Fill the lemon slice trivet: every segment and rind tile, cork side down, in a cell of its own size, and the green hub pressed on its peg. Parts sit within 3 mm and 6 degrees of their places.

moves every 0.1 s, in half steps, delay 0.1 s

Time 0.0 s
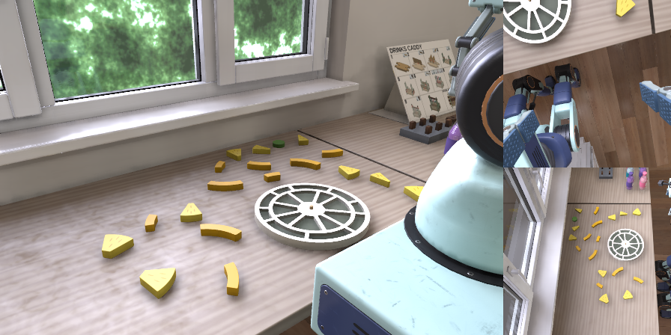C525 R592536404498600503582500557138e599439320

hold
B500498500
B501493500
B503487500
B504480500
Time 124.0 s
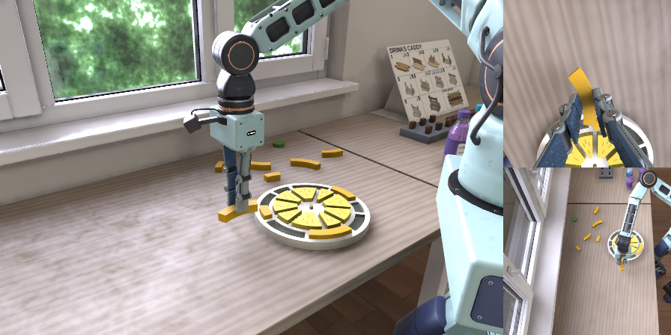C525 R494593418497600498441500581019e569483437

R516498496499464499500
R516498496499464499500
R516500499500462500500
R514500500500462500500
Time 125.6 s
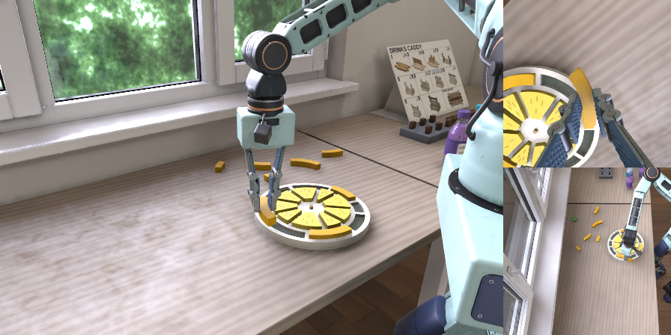C525 R506593417501600497402500480019e583487439

R517500498500462500500
R517500498500462500500
R518500499500464500500
R521502499500464500500
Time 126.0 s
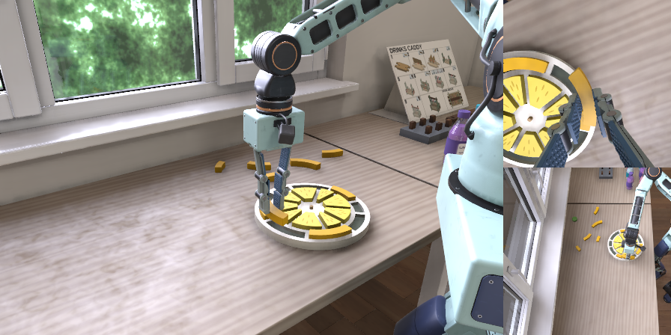C525 R510593417502600497412500453019e587487439

R520504498499464499500
R520506498499464499500
R521510499500464500500e506478492
R517516498500474500500
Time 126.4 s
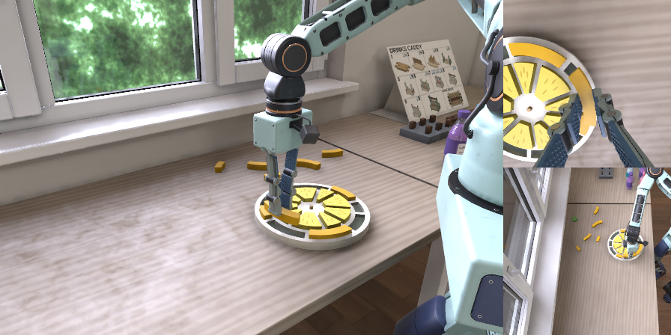C525 R515594416503600497428500430019e591488439

R510522499501484499500
R504524499500492500500
R500518500
R501514501
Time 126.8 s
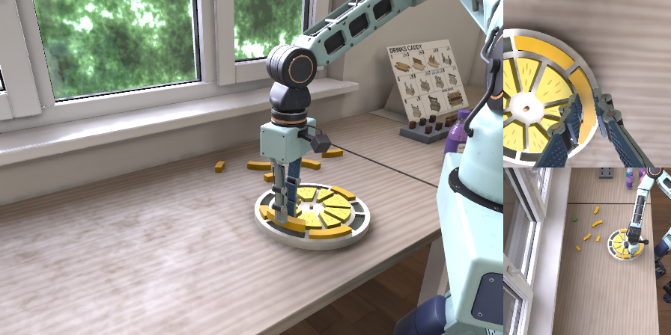C525 R517599416503600498437500423019e591487439

R500510500
R500508500
R500506500
hold
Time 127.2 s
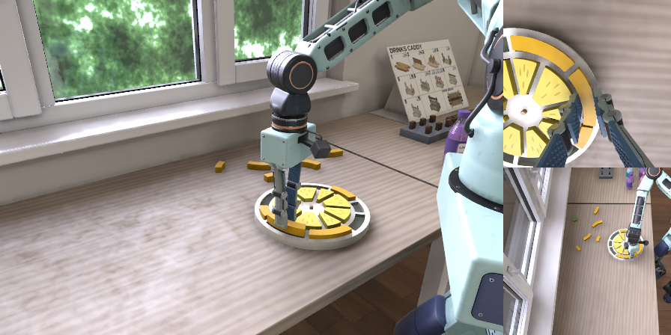C525 R517601416503600498437500423019e590489439

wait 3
R500502500501498499500
hold
R499504501
hold
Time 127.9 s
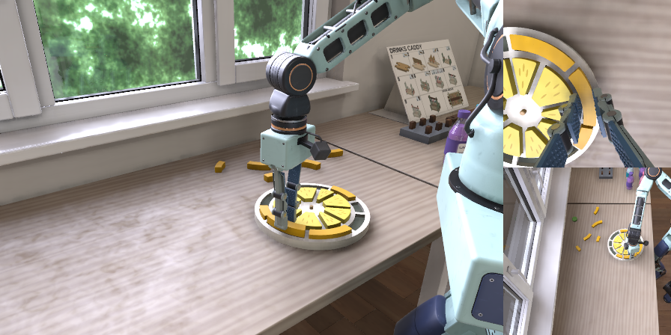C525 R517601416503600498437501422019e589489439

R500502500
hold
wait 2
R500502500
hold
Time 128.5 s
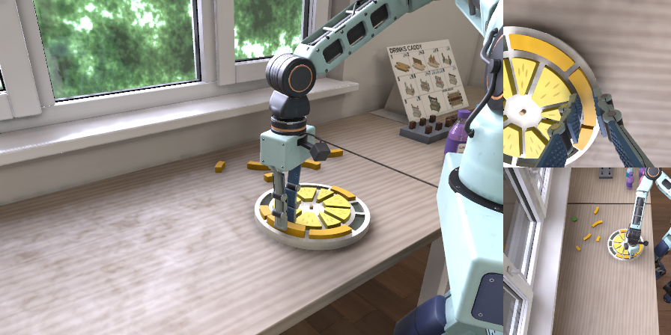C525 R517602416503600498437501422019e589489440

hold
R499500501
hold
hold
hold
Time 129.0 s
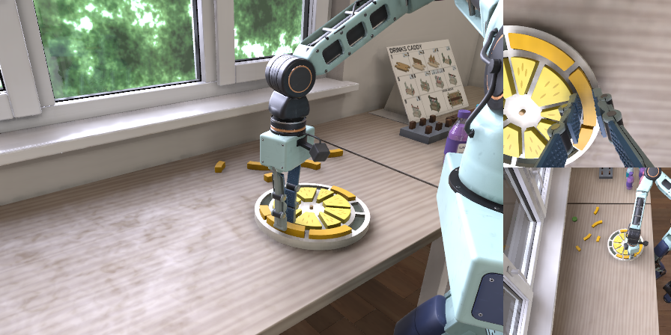C525 R517602416503600498437501422019e589489440

R500500500500500500515
hold
hold
hold
hold
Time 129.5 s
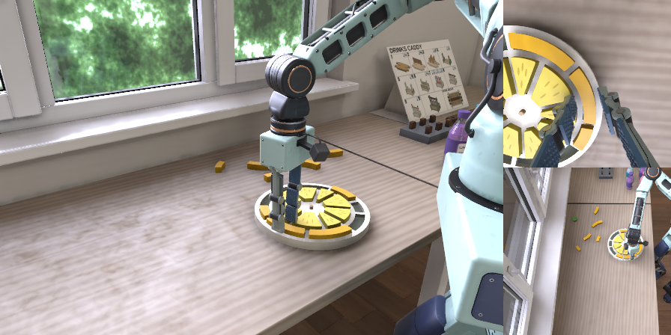C525 R517602416503600498437501422034e589489440

hold
R501484501
R498466507499502501500
R489460524499508501500
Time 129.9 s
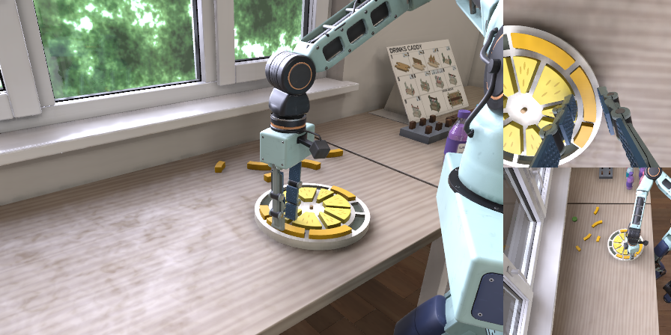C525 R517600417503600498437501422035e589488439

R480466546501514501500
R473480564501520501500
R468490577501526501500
R462498582501530501500
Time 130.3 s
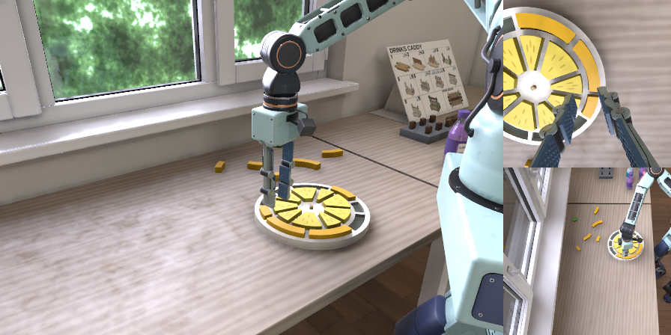C525 R511594430502600498426500433035e590486438

R462500582503532500500
R461500584504534502500
R459500579503536503500
R462500577504536502500
